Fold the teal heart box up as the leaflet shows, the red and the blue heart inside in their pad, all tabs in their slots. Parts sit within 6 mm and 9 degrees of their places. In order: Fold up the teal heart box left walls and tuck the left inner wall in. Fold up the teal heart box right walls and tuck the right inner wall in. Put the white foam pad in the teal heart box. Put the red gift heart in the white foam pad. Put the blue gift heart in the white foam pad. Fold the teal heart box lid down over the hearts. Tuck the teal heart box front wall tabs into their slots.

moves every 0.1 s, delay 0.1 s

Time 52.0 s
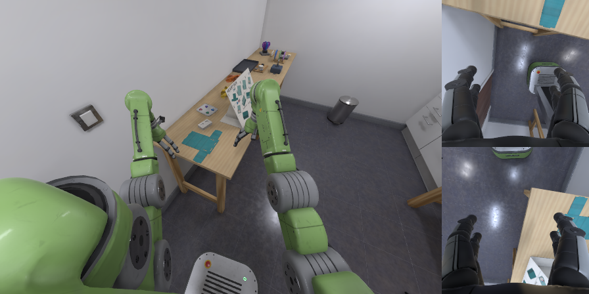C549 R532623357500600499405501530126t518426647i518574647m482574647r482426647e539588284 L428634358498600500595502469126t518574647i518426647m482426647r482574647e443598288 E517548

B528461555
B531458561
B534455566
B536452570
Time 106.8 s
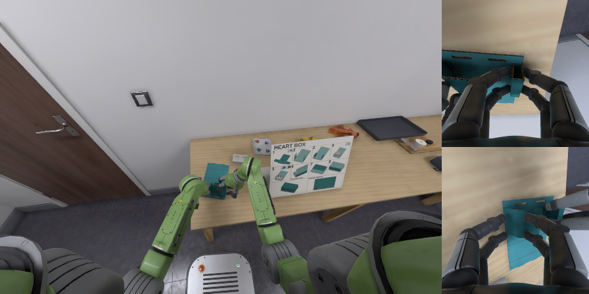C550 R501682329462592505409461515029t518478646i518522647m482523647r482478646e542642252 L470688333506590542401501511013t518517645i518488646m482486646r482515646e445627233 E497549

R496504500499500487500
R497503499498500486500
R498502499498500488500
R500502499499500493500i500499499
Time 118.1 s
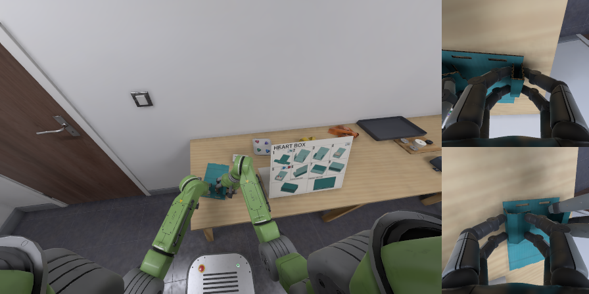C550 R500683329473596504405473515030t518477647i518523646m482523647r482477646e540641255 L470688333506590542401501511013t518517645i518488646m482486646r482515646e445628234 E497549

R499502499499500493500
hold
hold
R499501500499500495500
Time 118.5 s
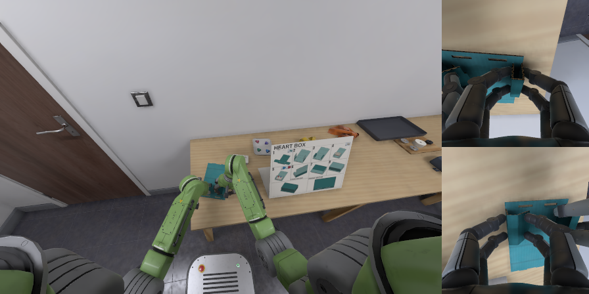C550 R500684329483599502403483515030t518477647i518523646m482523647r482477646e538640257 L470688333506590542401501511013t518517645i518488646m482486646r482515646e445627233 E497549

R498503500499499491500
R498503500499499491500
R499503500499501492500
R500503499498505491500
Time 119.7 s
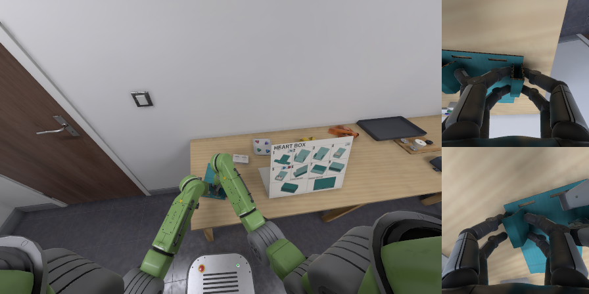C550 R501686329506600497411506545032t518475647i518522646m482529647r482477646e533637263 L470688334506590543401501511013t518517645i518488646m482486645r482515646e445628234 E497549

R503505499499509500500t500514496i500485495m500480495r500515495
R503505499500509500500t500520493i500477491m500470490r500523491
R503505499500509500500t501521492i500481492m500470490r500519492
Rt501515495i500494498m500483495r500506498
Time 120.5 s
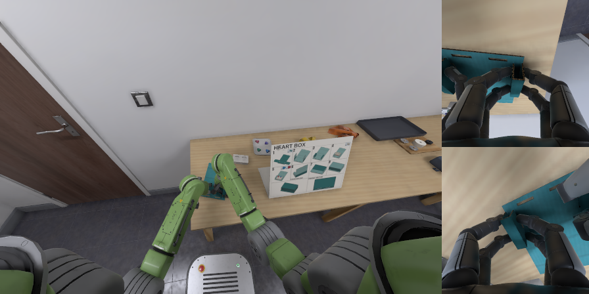C550 R501688329505600496418507557018t518476647i518510643m482525646r482490643e533638263 L470688334506590543401501511013t518517645i518488646m482486645r482515646e445628234 E497549

R500503499t501504499i500506502m500498500r500493502
R499503499i500504501
R499503499t500504499 L500500499500500500500
R498504499t500507498i500498499m500493499r500502499 L501499499
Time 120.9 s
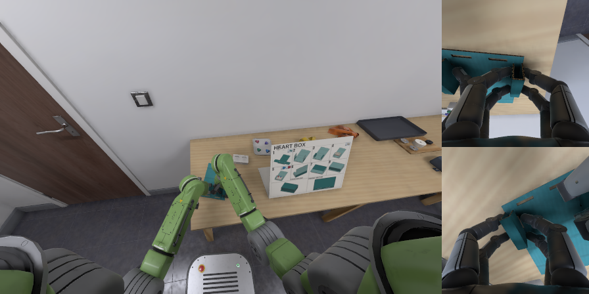C550 R501688329505600496419507558026t518475647i518517645m482526646r482482645e533638263 L470688334506590543401501511013t518517645i518488646m482486645r482515646e445628234 E497549

Rt500511497i500492498m500488498r500508498
Rt500516495i500488496m500485496r500512496
Rt500518495i500488496m500484496r500512496
Rt500515496i500495498m500488497r500505498
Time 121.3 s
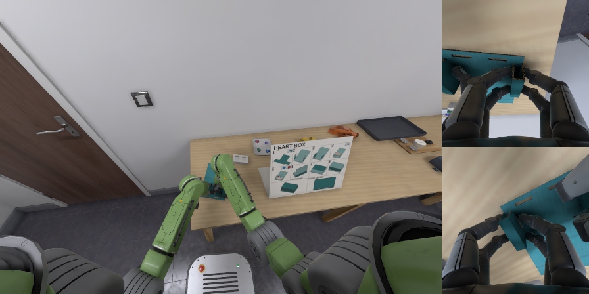C550 R501689330505600496419507558021t518474647i518511644m482524646r482488643e532638264 L470688334506590542401501511013t518517646i518488646m482486645r482515646e445628234 E497549

Rt501511497i500503501m500492499r500498501
Rt500507498i500504501m500495499r500497501
Rt500503499i500501500m500498500r500499500
Rt499500500i500498499m500501500r500501499
Rt500499500i500499499r500500499
Rt500499500i500501500m500503501r500499500
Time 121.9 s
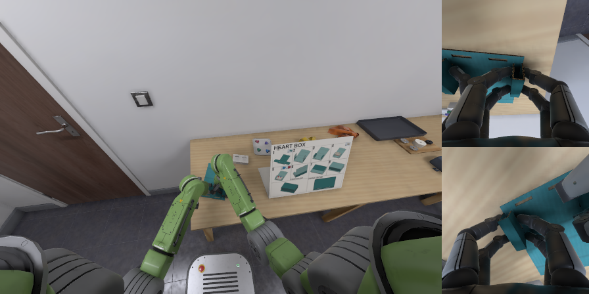C550 R501689330505600496419507559020t517473647i518509642m482524645r482489643e532638264 L470688334506590542401501511013t518517646i518488646m482486645r482515646e445628234 E497549

Rt501499500i500502500m500504501r500498500
Rt501498500i500503501m500505501r500497501
Ri500502500m500506501r500498500
Rm500507501
Ri500501500m500507502
R501501499499498500500m500508502
R501499499500490501500m500508502
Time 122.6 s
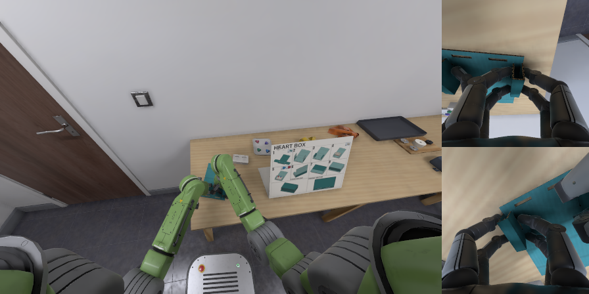C550 R501689330505600496419507559026t518470647i518512642m482525645r482486643e533638263 L470688334506590542401501511013t518517645i518488646m482486645r482515646e445628234 E497549

R501497498500481501500t500502500m500509502
R501495497500476501500t500503499
R501492498501476502500t500502500
R501486498501481504500i500503501m500496500r500497501
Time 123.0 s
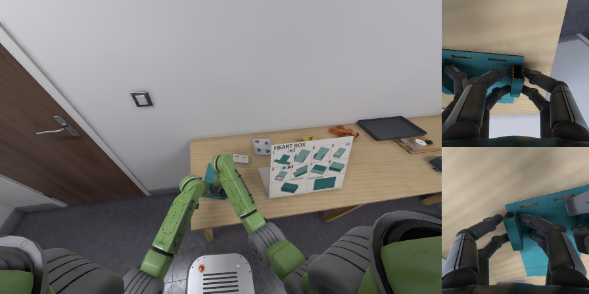C550 R501687329505600497406505534024t518472647i518512643m482533647r482485643e533638262 L470688333506590542401501511013t518517645i518488646m482486645r482515646e445627233 E497549

R501480499502487505500i500503501m500493499r500497501 Lt501489496i499513495m499519492r499479491
R502478499502493506500m500493499
R501478499501498506500r500499500
R501486499i500508501m500498500r500494501 L500500499
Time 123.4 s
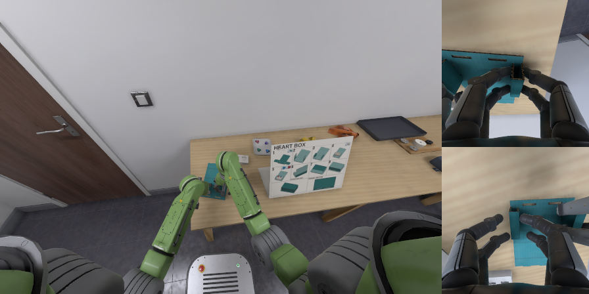C550 R501679329497600501402497518027t518472647i518515644m482527646r482482644e535637260 L470688333506590542401501511013t519517645i518488646m482486645r482515646e445627234 E497549

Rt500501500i500509502r500493502
R500499499i500509502r500493502
Rm500500501
R501500499i500503501r500497501
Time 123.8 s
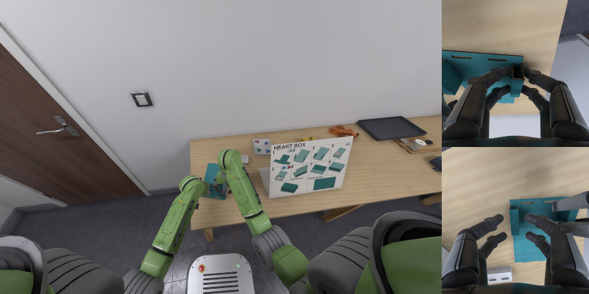C550 R501676329495600501402495518035t518473647i518524646m482526646r482475646e535636260 L470688333506590542401501511013t519517645i518488646m482486645r482515646e445628233 E497549

R506502499499498498500i500502501
R510505499499497497500
R510506499499498497500
R507506499500500497500
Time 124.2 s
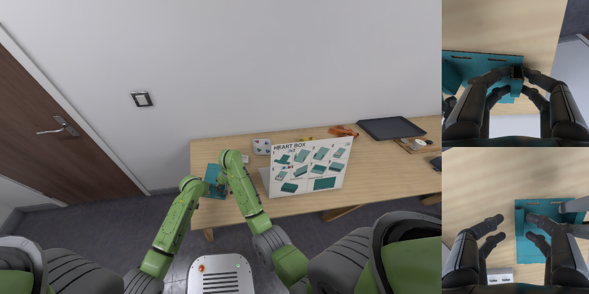C550 R504678328498600499401498515037t518473647i518527647m482527647r482473647e536636260 L470688333506590542401501511013t519517645i518488646m482486645r482515646e445627233 E497549

R504506499
R501506499
hold
R501503499i500501500m500501500 Lt500490496i500515494m500520491
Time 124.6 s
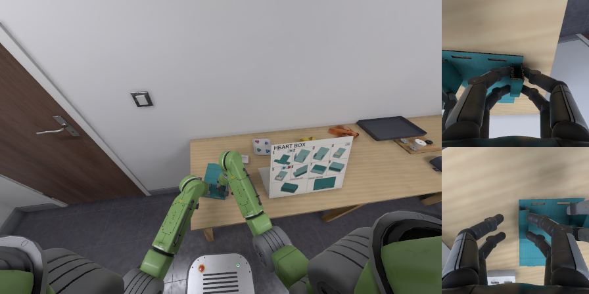C550 R505680329500600499401500516037t518473647i518526646m482526647r482473647e536636260 L470688333506590542401501511013t519517645i518488646m482486645r482515646e445628234 E497549

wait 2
Rm500501500
Ri500501501
R501500499
R502492499500500501500m500501501
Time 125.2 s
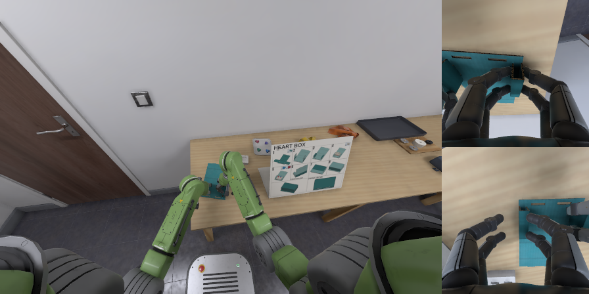C550 R505680329500600500401500516038t518473647i518527646m482527646r482473647e536637260 L470688334506590542401501511013t519517645i518488646m482486645r482515646e445628234 E497549

R504483502500498502500t500498500i500504501m500504501r500497500
R508481513500488502500t500492500i500508500m500508500r500492500
R512485526500476501500t500487500i500513500m500512500r500487500
R515489537501469500500t500483500i500516500m500516500r500483500
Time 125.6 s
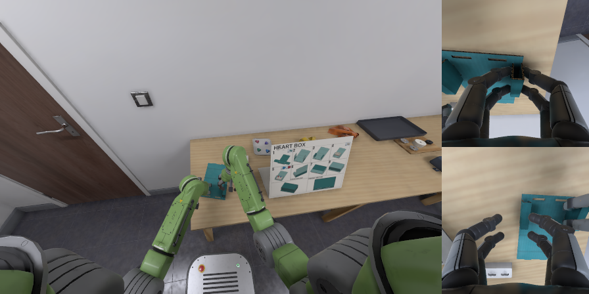C550 R508674333497600499400497503048t518468647i518532647m482532647r482469647e536634262 L470688333506590542401501511013t519517645i518488646m482486645r482515646e445628234 E497549

R516491542501465499500t500486500i500514500m500514500r500485500
R516492543501464499500
R517492543501464499500i500504499 L500499500499500500500
R517493542502463500500 L500498501493500501500
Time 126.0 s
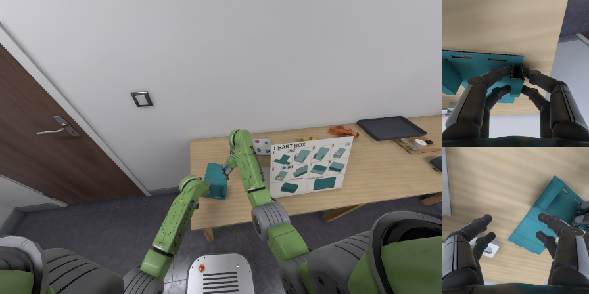C550 R515671351499600498412498452079t518452647i518547647m482547647r482453647e535626276 L470688333506591542401501511013t519517645i518488646m482486645r482515646e445627233 E497549

R517494542502463500500 L500496504487500502500
R517493543502464499500 L501495507481500503500
R517494543502464499500 L501494509476500504500
R516499542502465500500 L501495510475500504500
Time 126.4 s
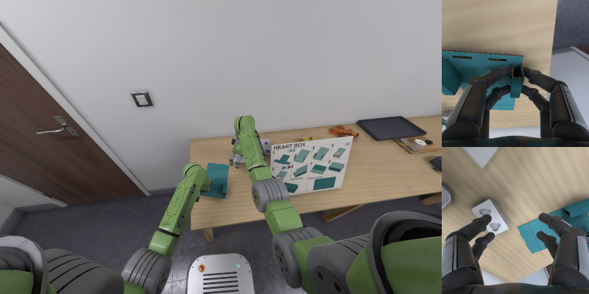C550 R523668370500600498451498413080t518452647i518548646m482548647r482452647e536617293 L471687335503598522401500511013t519517646i518488646m482486645r482515646e449625245 E497549

R514506537502468500500 L501496509477500504500m500519492
R508515522502480500500 L500498504485500503500
R502520507502493500500 L500500499495500501500
R499513499 L499504492507500499500
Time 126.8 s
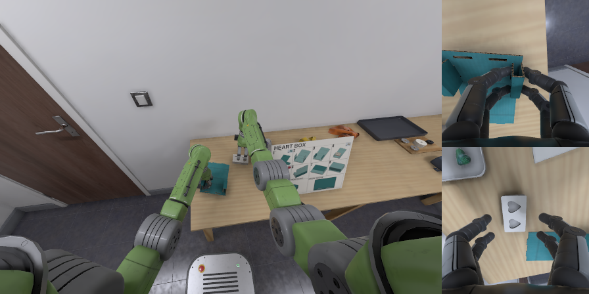C550 R528673381500600498487498401080t518452647i518548646m482548647r482452647e537607305 L471684337498600497401498511013t519517646i518488646m482486645r482515646e454617264 E497549

R499503498 L498506488517500497500
L497506487522500496500
R499499498 L498506488524500496500
L498506491521500497500
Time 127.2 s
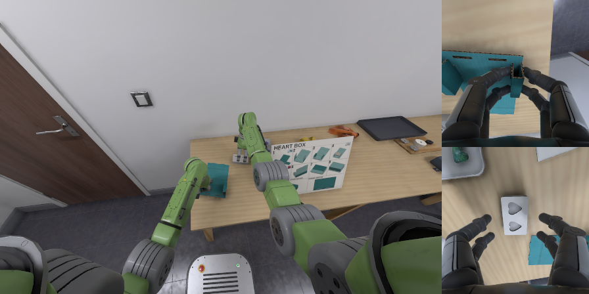C550 R528675382500600500487500401080t518452647i518548646m482548647r482452647e537609306 L470686335503597523401500511013t519517645i518488646m482486645r482515646e450623249 E497549

L499505494517500498500
L499503497510500499500
hold
L500500498501500500500
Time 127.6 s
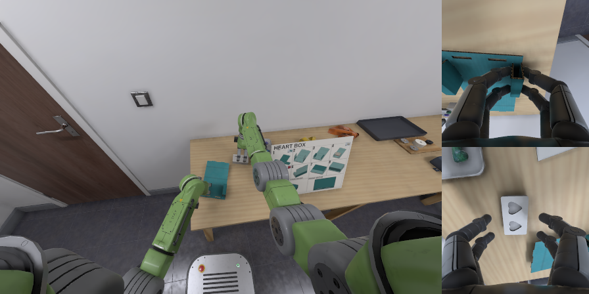C550 R528675382500600500487500401080t518452647i518548646m482548647r482452647e537609306 L470688333506591542401501511013t519516645i518488646m482486645r482515646e445627234 E497549

hold
hold
R500510499 L500501499t499490496i501516493m501519492r501479491
R499521499501500499500
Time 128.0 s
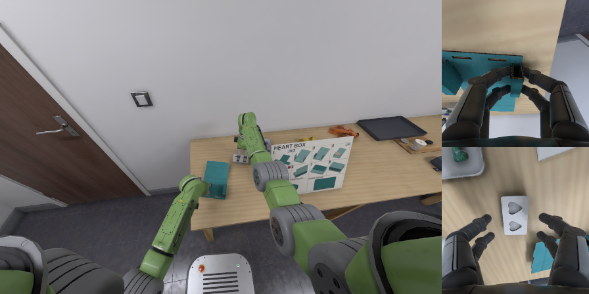C550 R528676382500600500487500401080t518452647i518548646m482548647r482452647e537609306 L470688333506590542401501511013t519517645i518488646m482486645r482515646e445627233 E497549

R499523499
R499519499
R500516499
R500514499
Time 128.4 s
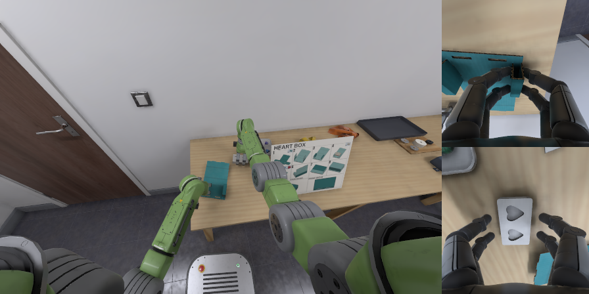C550 R528685382501600500487501401080t518452647i518548646m482548647r482452647e536611307 L470688333506591542401501511013t518517645i518488646m482486645r482515646e445627233 E497549

R501508498
hold
R500499499
Rt500503500i500497500m500498500r500503500
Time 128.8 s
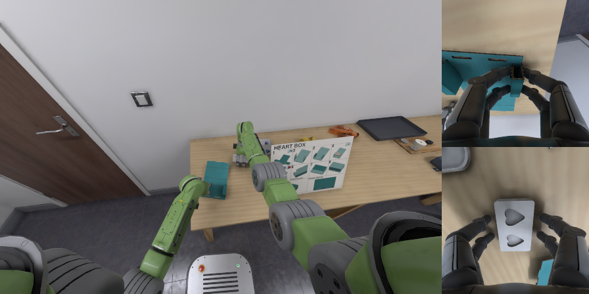C550 R528689382501600501487501401080t518452647i518548646m482548647r482452647e536611307 L470688333506591542401501511013t518517645i518488646m482486645r482515646e445627233 E497549

Rt500508500i500491500m500492500r500508500
Rt500512499i500488500m500488500r500512500
Ri500488500m500488500r500512500
Rt500510500i500490500m500489500r500511500
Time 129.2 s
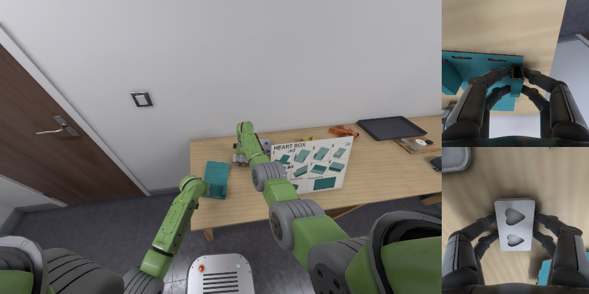C550 R528689382501600501487501401061t518461647i518539646m482539647r482461647e536611307 L470688333506591542401501511013t518517645i518488646m482486645r482515646e445627233 E497549

Rt500503500i500495500m500495500r500505500
Rt500507499i500490498m500490498r500510498
Rt500511497i500483496m500483496r500516496
Ri500482496r500517496
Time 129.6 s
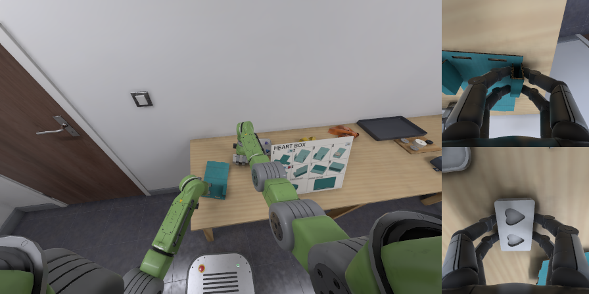C550 R528689382501600501487501401054t518465647i518535646m482535647r482465647e536611307 L470688333506591542401501511013t518517645i518488646m482486645r482515646e445627233 E497549

Ri500483497
Rr500516497
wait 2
R500493499
R500486499
R500483498
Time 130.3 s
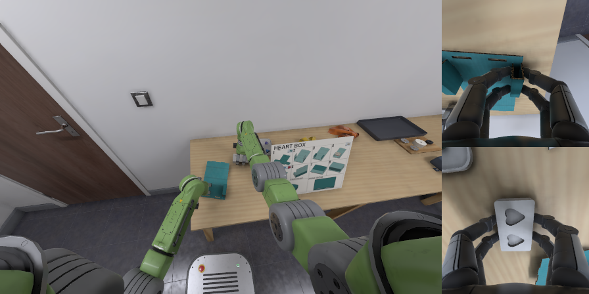C550 R528687382501600501487501401053t518465646i518534646m482534647r482466646e536611307 L470688333506591542401501511013t518517645i518488646m482486645r482515646e445627233 E497549

R500483498 L501500498
R500482499 L507500498
R500483498 L514500497
R499483497 L519500496
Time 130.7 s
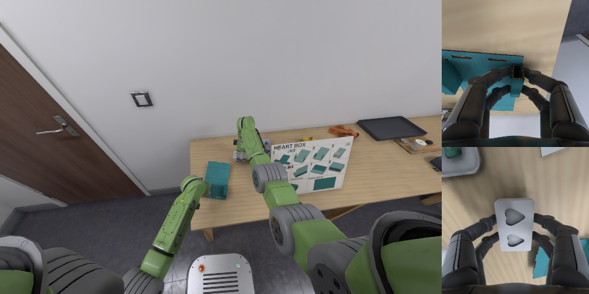C550 R528679382501600501487501401053t518465646i518534646m482534647r482466646e537611306 L472688333506591542401501511013t518517645i518488646m482486645r482515646e445627233 E497549

R499483495 L523500496
R498484491 L525500496
R496487487 L526500495
R494490481 L526500495
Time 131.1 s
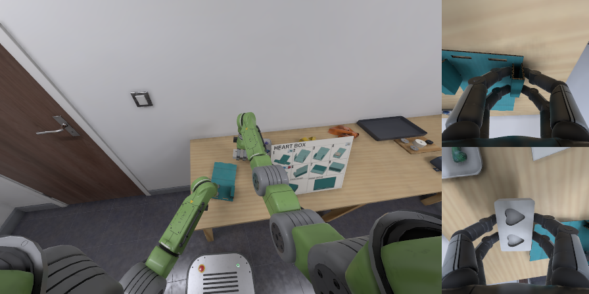C550 R527672379501600501487502401053t518465646i518534646m482534647r482466646e536611303 L482688331505591542401501511013t518517645i518488646m482486645r482515646e446627235 E497549

R492494475 L524500495500501499500
R492496473 L520500496
R492497473 L516500497t500492497i500512495m500514494r500483493
R491498474 L510500498t500497499i500504498m500505498r500494498
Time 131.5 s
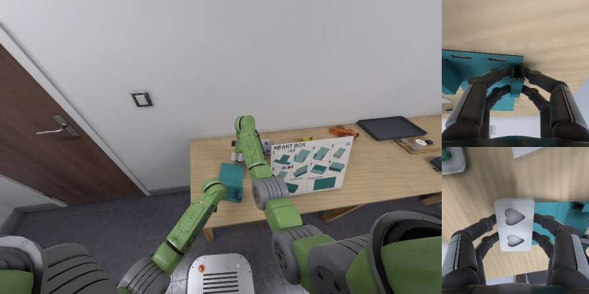C550 R523670369501600502487502401053t518465646i518534646m482534647r482466646e536616294 L492688330506591542401501512013t518517645i518488646m482486645r482515646e448627238 E497549

R491499474499501500500 L504500499501500500500t500501500i500499500m500499500r500501500
R492498473 Lt500501500i500499500m500499500r500501500
R492498473 L500498499t500502500i500498500m500499500r500502500
R492498474 L499488496t500502500i500498500m500498500r500502500
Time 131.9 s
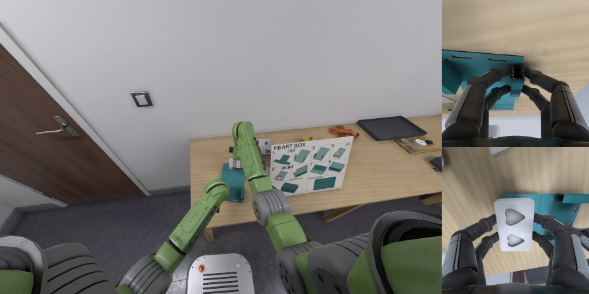C550 R520669358501600502486502401053t518465646i518534646m482534647r482466646e535620284 L494688329506590542401501512017t518519646i518487646m482484646r482517647e449627239 E497549

R492498474 L499476492t500506500i500492500m500493500r500507499
R492498473 L497469490t500509501i500487501m500489501r500510500
R491499473 L494468493498501500500t500506501
R491499473 L482472505493501501500
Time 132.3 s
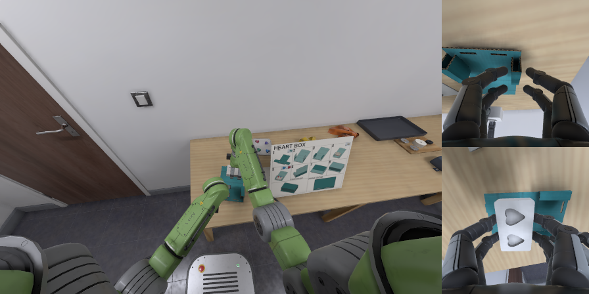C550 R516668347501600502486502401053t518465646i518534646m482534647r482466646e535623275 L493678326506590542401501512033t518526646i518477647m482476646r482525646e447624237 E497549

R492499474 L469478518488501502500m500497500
R493499475499501500500 L460481526484501502500e512491537
R492500475 L457481529482502503500i500499500e510489547
R493502476 L460483527484502503500
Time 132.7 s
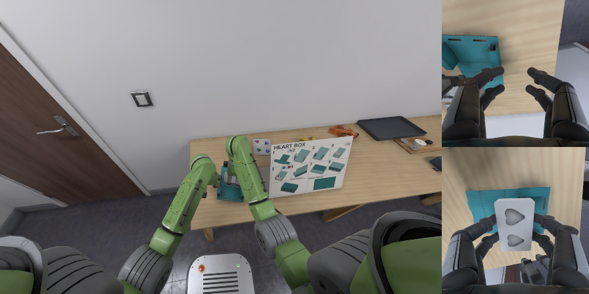C550 R512668336501600501485502401053t518465646i518534646m482534647r482466646e536625266 L479668334505597524401502514039t518527647i518473647m482472647r482528647e450620246 E497549

R493505478 L468486521487502502500
R496508486 L482492510493501501500
R498510494 L494496502
R500507497
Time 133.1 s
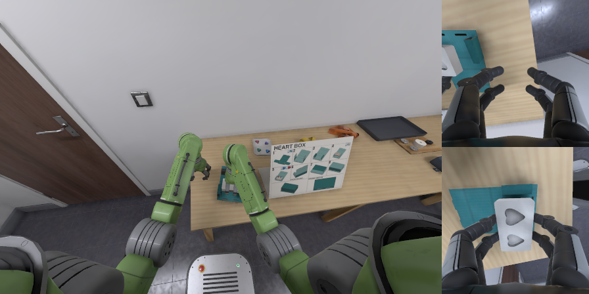C550 R510671328501600501485501401053t518465646i518534646m482534646r482466646e537627258 L468664341504600509401502516039t518527647i518472647m482472647r482528647e452614261 E497549

hold
hold
hold
hold
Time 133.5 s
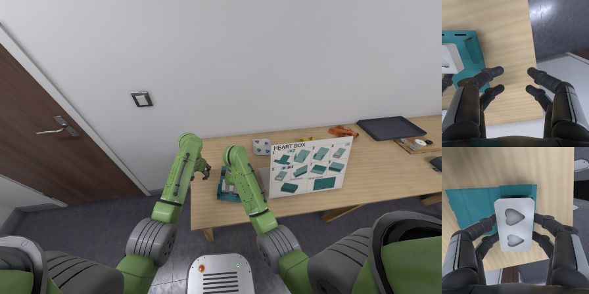C550 R510672328501600501485501401053t518465646i518534646m482534647r482466646e537628258 L468664341503600509401502516039t518527647i518472647m482472647r482528647e452614261 E497549

hold
L500498499
L500498498
hold
hold
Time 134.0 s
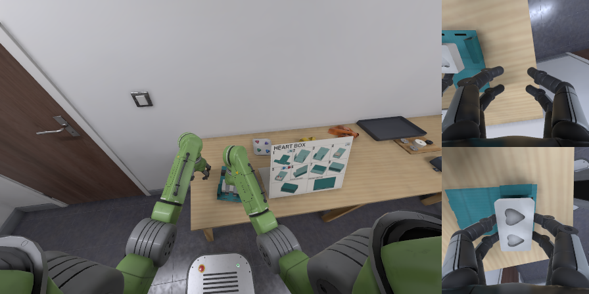C550 R510672328501600501485501401053t518465646i518534646m482534646r482466646e537628258 L468664341503600509401502516039t518527647i518472647m482472647r482528647e452614261 E497549

hold
R500508497500499500500
R499516494500498500500
R499517494
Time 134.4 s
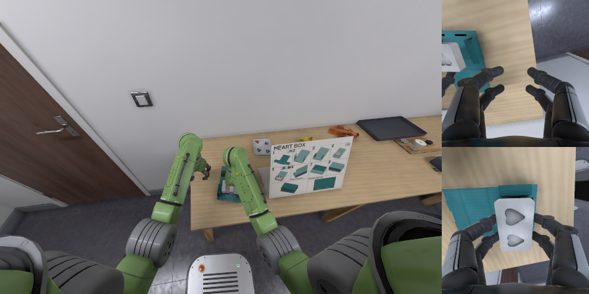C550 R510675328501600500486500401053t518465646i518534646m482534646r482466646e537629258 L468664341503600509401502516039t518527647i518472647m482472647r482528647e452614261 E497549

R500515496
R501514498
R500513498
R500511498
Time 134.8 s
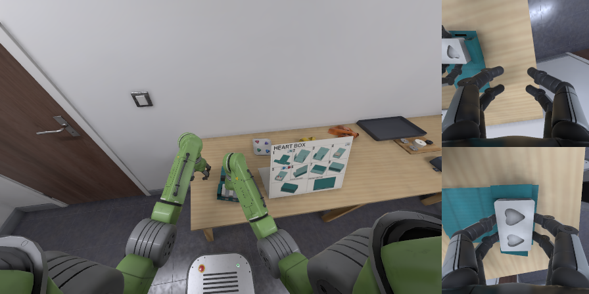C550 R510682326501600500487500401053t518465646i518534646m482534646r482466646e538632256 L468664341503600509401502516039t518527647i518472647m482472647r482528647e452614261 E497549

R500511498
R500510499
R500510498
R500506498
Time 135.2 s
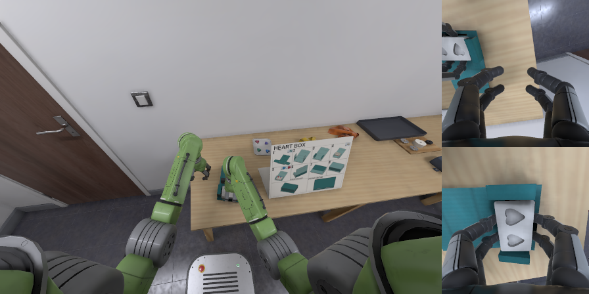C550 R510687326501600500487501401053t518465646i518534646m482534646r482466646e538634255 L468664341503600509401502516039t518527647i518472647m482472647r482528647e452614261 E497549

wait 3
Rt500505499i500492499m500492499r500508499
Rt500499500i500499500m500499500r500501500
R500500499i500501500m500501500r500499500
Rt500499500i500502500m500502500r500499500
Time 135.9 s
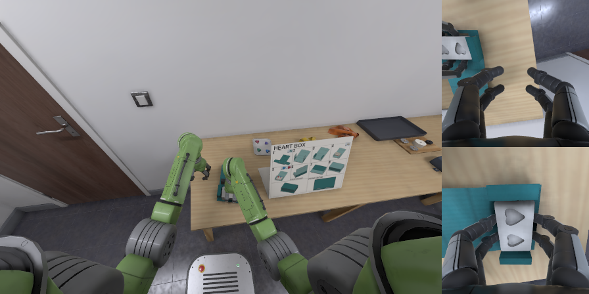C550 R510688326501600501487501401054t518465646i518535646m482535647r482465647e538634255 L468664341503600509401502516039t518527647i518472647m482472647r482528647e452614261 E497549

Rt500498500i500502500m500502500r500498500
Rt500497500i500503500m500503500r500498500
Rt500492500i500508500m500508500r500492500
Rt500494500m500507500
